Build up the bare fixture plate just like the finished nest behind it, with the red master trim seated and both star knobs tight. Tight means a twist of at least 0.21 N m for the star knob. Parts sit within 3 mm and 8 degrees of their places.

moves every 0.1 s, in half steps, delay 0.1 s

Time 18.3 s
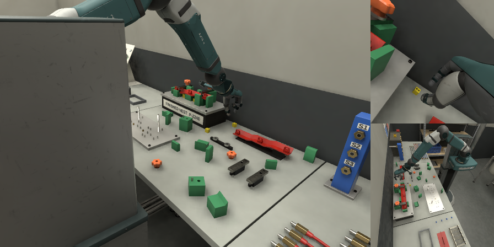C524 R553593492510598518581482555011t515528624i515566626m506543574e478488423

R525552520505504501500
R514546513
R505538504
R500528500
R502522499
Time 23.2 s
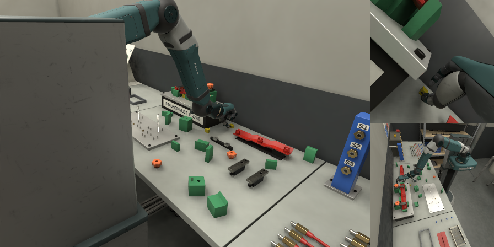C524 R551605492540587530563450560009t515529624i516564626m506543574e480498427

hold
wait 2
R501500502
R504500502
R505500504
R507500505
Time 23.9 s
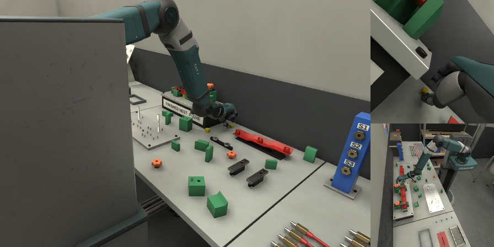C524 R552606493540587530563450560009t515529624i516564626m506543574e481499427

R507500505
R505498504
R505496504
R505494504
R506494503
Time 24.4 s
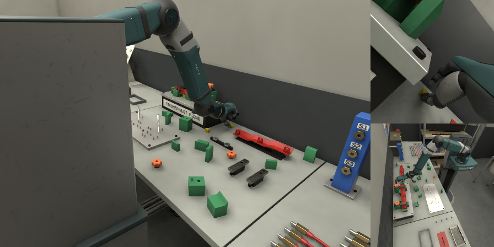C524 R553605494540587530563450560009t515529624i516564626m506543574e481500427

R505492504
R505494504
R503494505
R505496504
R505494504
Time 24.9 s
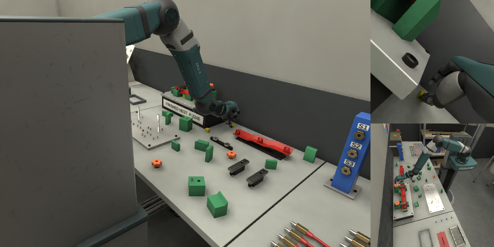C524 R554604496540587530563450560009t515529624i516564626m506543574e481499427

R506496503
R506496503
R505498504
R504498502
R504498502
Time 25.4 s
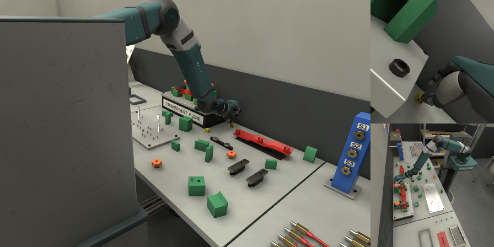C524 R556603496540587530563451560009t515529624i516564626m506543574e481500427

R504498502
hold
hold
hold
R498496497
R498492497
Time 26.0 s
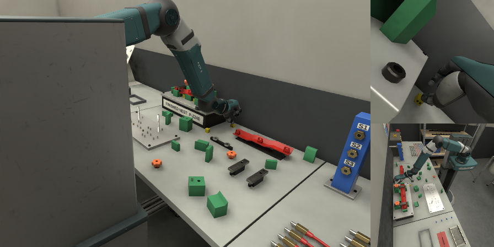C524 R556603497540587530563450560009t515529624i516564626m506543574e481499427

R498488497
R496486498499500503500t500499500i499502500
R495490496494502510500
R497496495491502517500t500497500i500503500
R500500496489502520500
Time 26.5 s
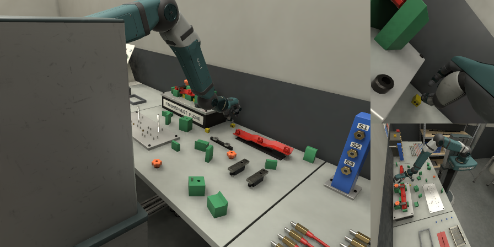C524 R555600496536589528565455561011t515528624i515565626m506543575e480496426

R500504496487504521500t500497500i500503500
R500504496487502521500
R501502497486502520500
R503500501485500518500
R506500503484498516500
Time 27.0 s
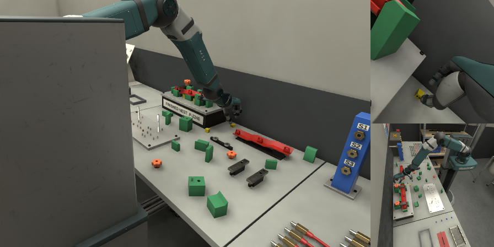C524 R555602494520597516573474563016t515525624i515568626m506543575e480494426

R506500503483498514500
R505500504486498512500
R502500503490498510500
R501500502492498507500
hold
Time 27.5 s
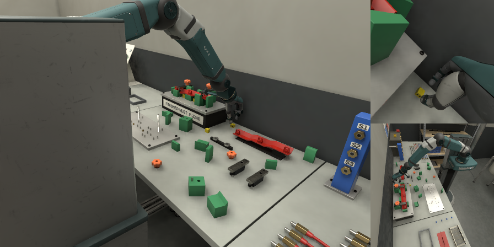C524 R555602495509599505574490567016t515525624i515568626m506543575e480496426

hold
hold
R499502503
R500504504499500503500
R500508504
R499510503
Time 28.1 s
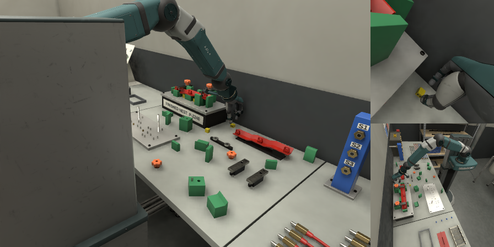C524 R555602495507600503574493567016t515525624i515568626m506543575e480498427

R498512501
R498512501
R497512499
R499512498
R500512500
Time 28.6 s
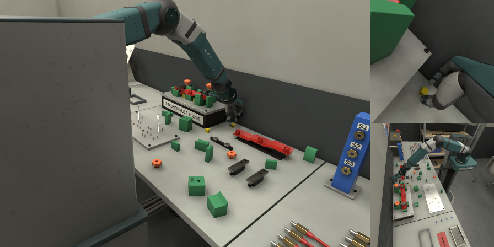C524 R555605496507600503574493567016t515525624i515568626m506543575e481500427

R500512500
R500510500
R500508500
hold
hold
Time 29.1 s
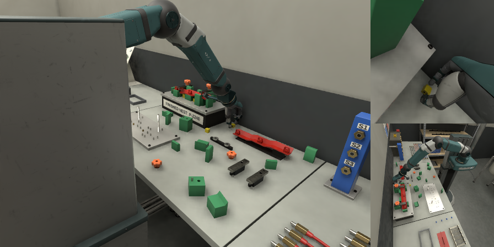C524 R555608496507600503574493567016t515525624i515568626m506543575e481501427

hold
R503498501t500503500i500497500
Rt501507499i501493499m500500498
R501498502t500502500i500498500m500500499
Rt501506499i501494499m500500499
Rt500501500i500499500m500500501
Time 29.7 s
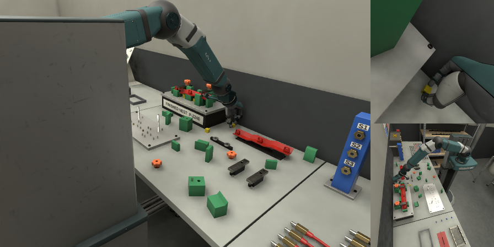C524 R555608496507600503574493567009t515529624i516564625m507543573e481502427

Rt500505499i500494499m500500499
Rt500499500i499500500m500500501
Rt500503499i500496499m500500499
Rt500506499i501494498m500500497
Ri501493498
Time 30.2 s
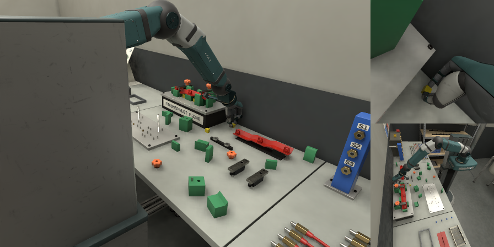C524 R555608496507600503574493567005t515532623i516561625m507543572e481502427

Rt501510497i502491497m500500497
Rm500500497
Rt501511497i501490497m500500497
Ri501490497m500500497
Rm500500497
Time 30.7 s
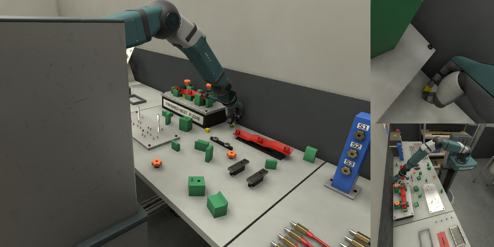C524 R555608496507600503574493567004t515533623i516560624m507544568e481502427

Rm500500497
hold
Rm500501498
R500498500
R500490500e500490500
R500474500e500474500
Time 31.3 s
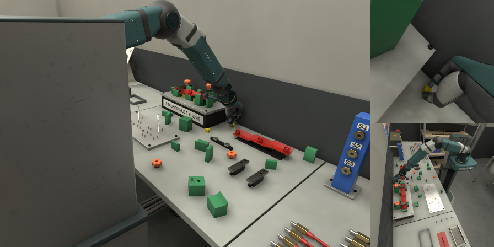C524 R555608496507600503574493567004t515533624i516560625m507545564e481501427

R500456500e500458500
R500446500e499450498
R500446500e499450498
R499454498e500456500
R499462498e500462500
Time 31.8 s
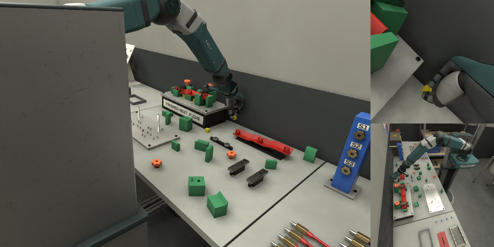C524 R556596496507600503574492567004t515533624i516560625m507545564e481489427

R500474500e503472501
Re504486502
hold
hold
hold
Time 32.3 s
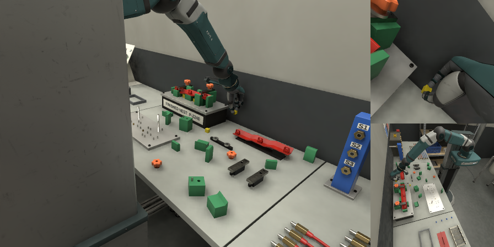C524 R556592496507600503574493567004t515533624i516560625m507545564e481486427

hold
R488492484499498498500
R477486465498498497500
R465480444498496492500
R456480431497494490500
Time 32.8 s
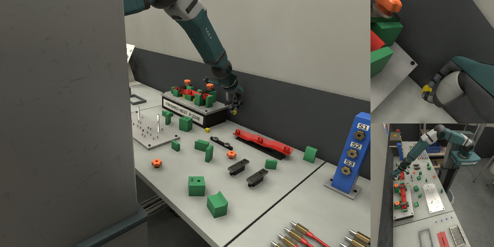C524 R552589490510599503572491569004t515533624i516560625m507545564e480478425

R452478424497494490500
R450478421494494490500
R450480421493492488500
R448486422492490486500
R452492424491488484500
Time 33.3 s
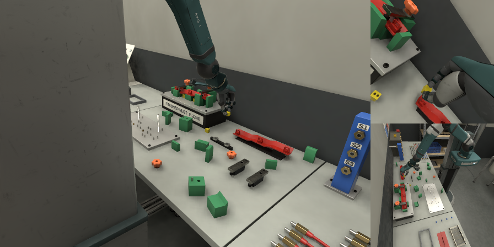C524 R540584472520598500567486573004t515533624i516560625m507545564e475461418

R454496425488488484500
R454496425488488484500
R452496421487488482500
R452496417486488480500
R452500417486488480500
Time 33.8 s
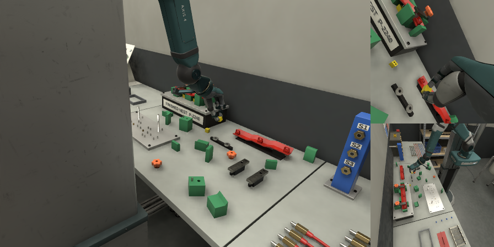C524 R529583452535593494556484581004t515533624i516560625m507545564e473454412

R453502419485490481500
R451506420485490481500
R451514422485490481500
R451526427484490484500
R454542441485490486500
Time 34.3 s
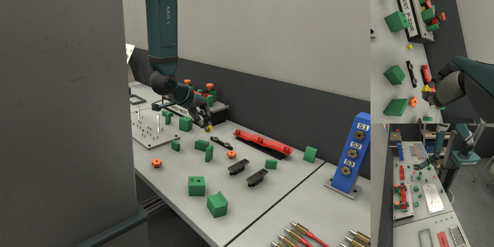C524 R515585430553584486544486589004t515533624i516560625m507545564e475454408

R459558452486490487500
R464564465488492491500
R472560475490492494500
R479546484491494496500
R485532490
